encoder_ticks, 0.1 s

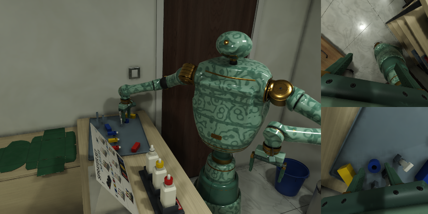R joints 135 133 -126 82 94 -100 -108, 106 -691 891, 0 0 -100, 99 14 0, 52. L joints 46 74 -61 144 103 -108 101, 269 282 991, 0 0 -100, 0 -100 0, 110. Torso joints 409. Base. Camera 1215 376 1694, -74 -52 -42, -58 82 1
3586,3566,614,2982,3123,908,821,52,2567,2891,1353,3681,3218,820,3195,110,409,0,0,2048

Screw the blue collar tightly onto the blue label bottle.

3604,3571,592,2962,3103,936,798,52,2567,2892,1353,3681,3218,820,3195,110,409,0,0,2048
